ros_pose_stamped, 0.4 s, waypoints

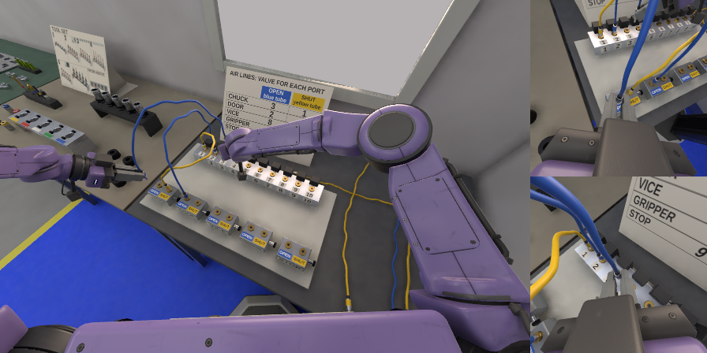R 632 112 969, 62 31 -72, 45 -89 0, 11. L 510 384 995, 36 -61 -71, -86 -51 1, 11. Base. Camera 125 -2 1486, 60 -2 -80, -3 -100 0
right_pose: {position: {x: 0.6315, y: 0.1116, z: 0.9690}, orientation: {x: -0.901, y: -0.214, z: -0.367, w: 0.087}}
right_gripper: {position: 0.0115}
left_pose: {position: {x: 0.5102, y: 0.3842, z: 0.9945}, orientation: {x: 0.802, y: -0.457, z: 0.332, w: 0.193}}
left_gripper: {position: 0.0115}
base: {forward: 0.0000, left: 0.0000, turn_left: 0.000}

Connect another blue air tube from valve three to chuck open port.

right_pose: {position: {x: 0.6441, y: 0.1286, z: 0.9542}, orientation: {x: -0.899, y: -0.215, z: -0.372, w: 0.086}}
right_gripper: {position: 0.0000}
left_pose: {position: {x: 0.5186, y: 0.3687, z: 0.9597}, orientation: {x: 0.803, y: -0.457, z: 0.332, w: 0.192}}
left_gripper: {position: 0.0001}
